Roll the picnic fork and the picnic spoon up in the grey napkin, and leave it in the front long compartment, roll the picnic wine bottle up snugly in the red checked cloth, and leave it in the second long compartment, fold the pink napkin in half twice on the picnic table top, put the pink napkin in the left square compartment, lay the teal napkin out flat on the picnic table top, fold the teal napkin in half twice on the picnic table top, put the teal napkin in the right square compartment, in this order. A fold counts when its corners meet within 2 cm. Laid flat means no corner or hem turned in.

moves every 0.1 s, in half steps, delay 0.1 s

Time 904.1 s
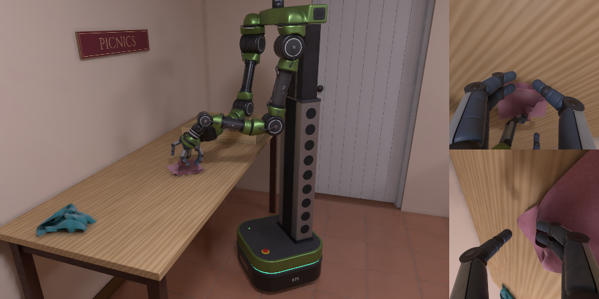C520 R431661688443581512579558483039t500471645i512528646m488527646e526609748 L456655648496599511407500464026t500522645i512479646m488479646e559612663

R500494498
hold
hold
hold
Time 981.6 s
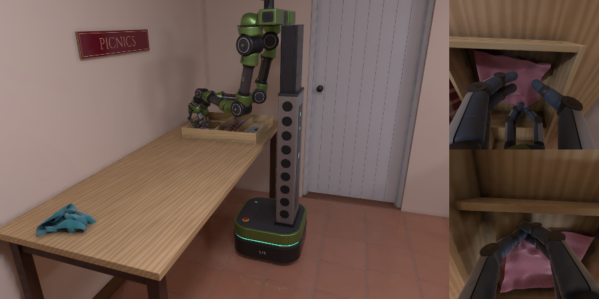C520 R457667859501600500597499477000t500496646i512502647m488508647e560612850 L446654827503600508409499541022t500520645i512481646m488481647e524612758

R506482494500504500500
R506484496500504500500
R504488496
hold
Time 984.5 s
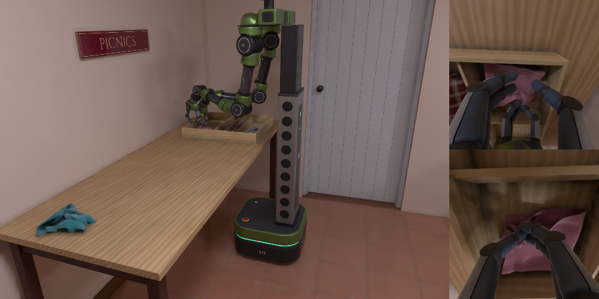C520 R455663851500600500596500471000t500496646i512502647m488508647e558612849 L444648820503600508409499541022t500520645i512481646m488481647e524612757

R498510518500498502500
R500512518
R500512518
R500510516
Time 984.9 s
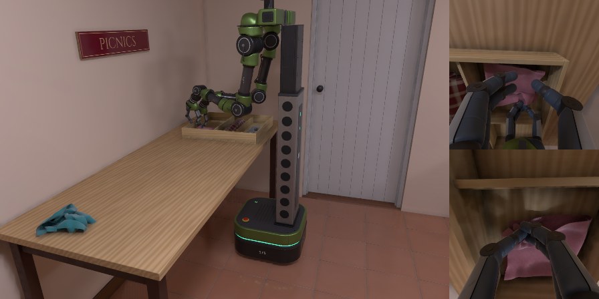C520 R455665854500600500596500472000t500496646i512502647m488508647e559612849 L444648820503600508409499541022t500520645i512481646m488481647e524612757

R500508512
R500504508
hold
hold
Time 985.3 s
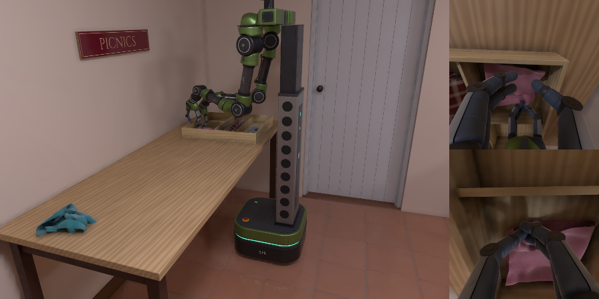C520 R455666856500600500596500472000t500496646i512502647m488508647e558612850 L444648820503600508409499541022t500520645i512481646m488481647e524612757

hold
R504494502
R504488504
R504484508
R504484510
R504488512
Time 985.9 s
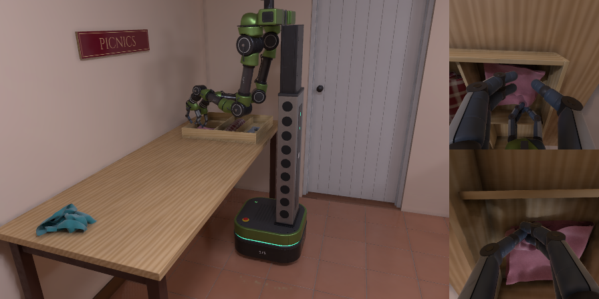C520 R455665857500600500596500472000t500496646i512502647m488508647e559612850 L444648820503600508409499541022t500520645i512481646m488481647e524612757

R504492512
R504496512
R504500514
R504502514
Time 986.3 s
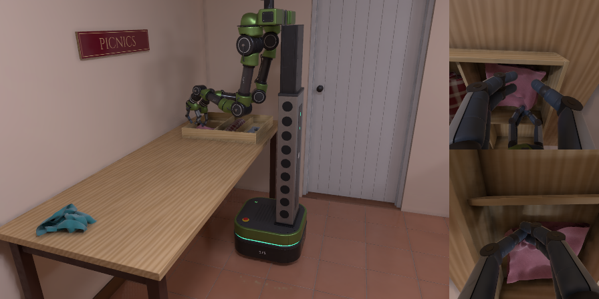C520 R455664859500600500596500472000t500496646i512502647m488508647e559612850 L444648820503600508409499541022t500520645i512481646m488481647e524612757

R504504514500502500500
hold
hold
hold
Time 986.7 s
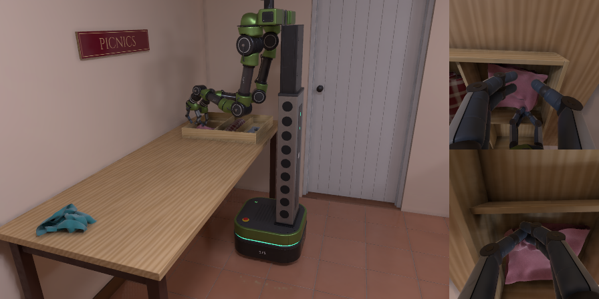C520 R456664861500600500596500471000t500496646i512502647m488508647e559612850 L444648820503600508409499541022t500520645i512481646m488481647e524612757

hold
R502504498
R502508494
R502512492
R502512490
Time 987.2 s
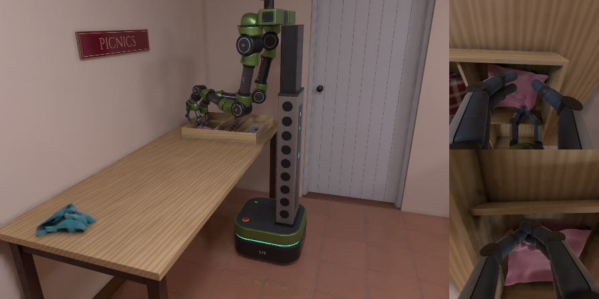C520 R456666861500600500596500471000t500496646i512502647m488508647e559612850 L444648820503600508409499541022t500520645i512481646m488481647e524612757

R502514490500498500500
R502512490 L502498500502500500500
R502512492
R502512494
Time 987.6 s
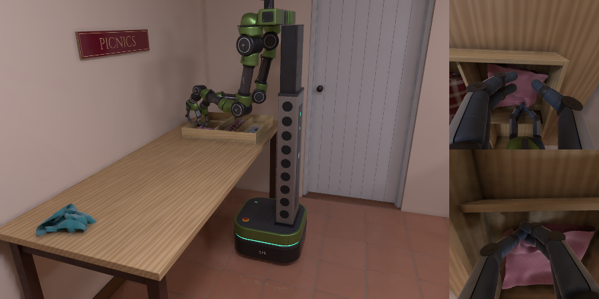C520 R456668859500600500596500472000t500496646i512502647m488508647e559612850 L444648820503600509409499541022t500520645i512481646m488481647e524612757

hold
hold
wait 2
Rt500512494
R502500498t500505496i500498497m500496497
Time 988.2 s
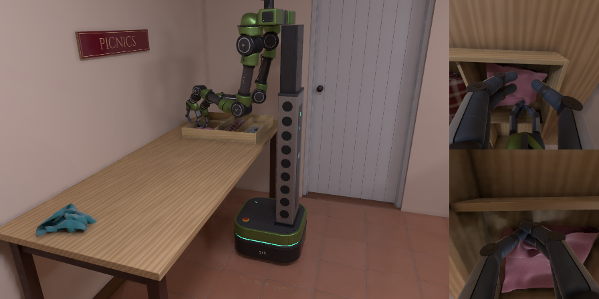C520 R456669859500600500596500472000t500496646i512502647m488507647e559612850 L444648820503600509409499541022t500520645i512481646m488481647e524612756

Rt500491499i500511499m500507499
Rt500483500i500514500m500514500
Rt500479501i500518501m500516501
Ri500514501m500511501
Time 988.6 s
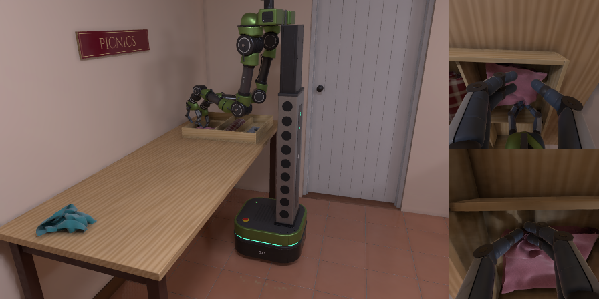C520 R456669858500600500596500472016t500483645i512514647m488518646e559612850 L444648820503600509409499541022t500520645i512481646m488481647e524612756

R502498500t500493500
Rt500499500
hold
hold
R504498498
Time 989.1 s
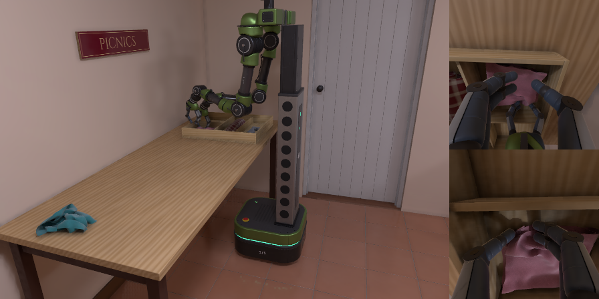C520 R456669859500600500596500472029t500476646i512522647m488523647e559612850 L444648820503600509409499541022t500520645i512481646m488481647e524612756

R504496498500502498500
R504494498
R502488498
R504484498
R504478498
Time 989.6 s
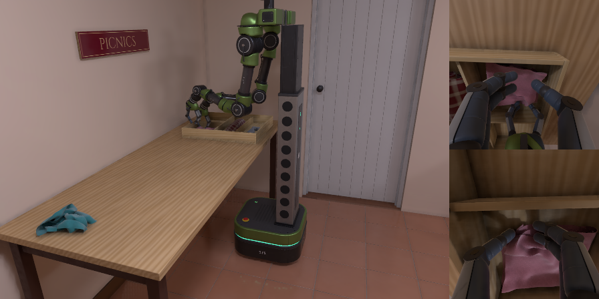C520 R456668858501600500596499471029t500476646i512522647m488523647e559612850 L444648820503600509409499541022t500520645i512481646m488481647e524612756

R504476498
R506472494
R506470488498502502500
R510468482
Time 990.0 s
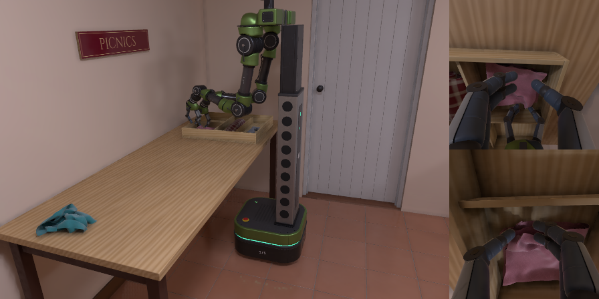C520 R457664858501600500596499471029t500476646i512522647m488523647e560612850 L444648820503600509409499541022t500520645i512481646m488481647e524612756

R510466480
R508468480
R508476484
R504484490498502500500
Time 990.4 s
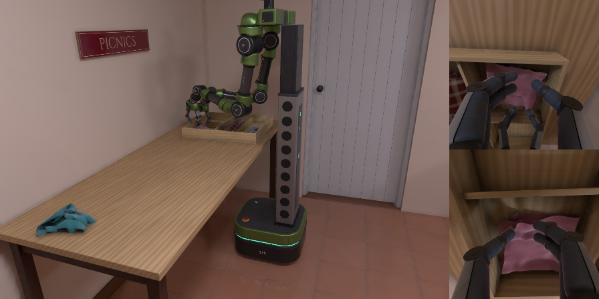C520 R458659855500600499595500470029t500476646i512522647m488523647e561612849 L444648820503600509409499541022t500520645i512481646m488481647e524612756

hold
R502496498
R502498500500500500500
hold
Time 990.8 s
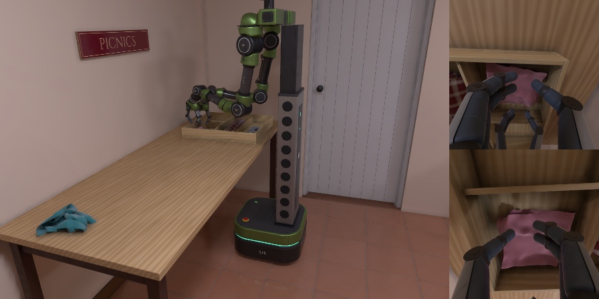C520 R458658854500600498595500469029t500476646i512522647m488523647e561612849 L444648820503600509409499541022t500520645i512481646m488481647e524612756

hold
R510500500498502498500
R518500502496504494500
R526502504494506490500
R532504506494508488500
R534506508492508486500
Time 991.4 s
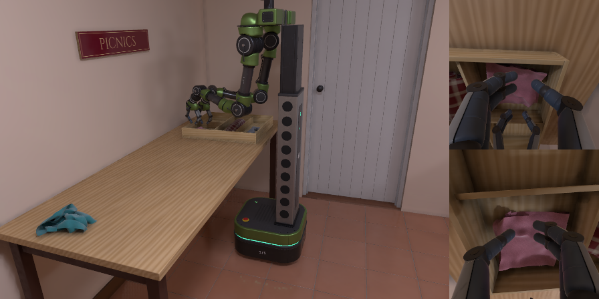C520 R462658854504600496594495467029t500476646i512522647m488523647e562612849 L444648820503600509409499541022t500520645i512481646m488481647e524612756

R536506508492508484500
R536506508490508484500
R536506506492508486500
R534506504492508486500
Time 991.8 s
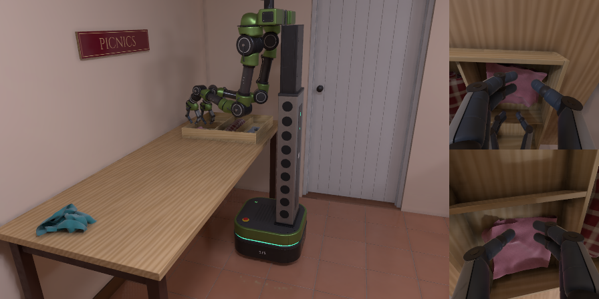C520 R468659855512599490592485463029t500476646i512522647m488523647e563613850 L444648820503600509409499541022t500520645i512481646m488481647e524612756

R528504504494506488500
R518502502
R510500500498502496500
hold
